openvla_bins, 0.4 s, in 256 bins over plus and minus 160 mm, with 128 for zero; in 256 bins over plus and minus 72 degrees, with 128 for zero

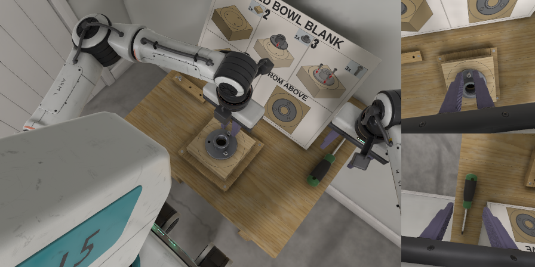R 329 46 746, 5 34 94, -76 -60 25, 64. L 75 -16 788, 5 34 94, 76 60 -26, 22. Base. Camera 1641, -5 -34 -94

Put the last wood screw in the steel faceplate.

128 128 128 128 128 128 127 128 126 123 128 128 128 43 128 128 128
